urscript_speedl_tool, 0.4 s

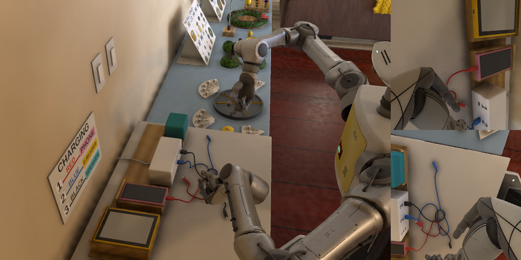R 142 762 1082, -53 29 -80, 30 94 15, 17, tips 15 27 134, 16 74 135, 7 47 80, -11 43 72. L 38 887 849, -44 11 89, 29 -92 26, 6, tips 16 -34 134, 17 -65 135, 7 -47 79, -11 -44 71. Base. Camera 1805, 1 63 78, 100 -2 0

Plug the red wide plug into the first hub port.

speedl(in_tool([0.000, 0.000, 0.000, 0.00, 0.00, 0.00]), a=5) # right
rq_move(214) # right
set_thumb([0.000, 0.000, 0.000]) # right
set_index([0.000, 0.000, 0.000]) # right
set_middle([0.000, 0.000, 0.000]) # right
set_ring([0.000, 0.000, 0.000]) # right
speedl(in_tool([0.002, 0.006, 0.032, 0.35, -0.36, 0.50]), a=5) # left
rq_move(227) # left
set_thumb([0.000, 0.000, 0.000]) # left
set_index([0.000, 0.000, 0.000]) # left
set_middle([0.000, 0.000, 0.004]) # left
set_ring([0.000, 0.000, 0.000]) # left
set_base([0.000, 0.000, 0.000])
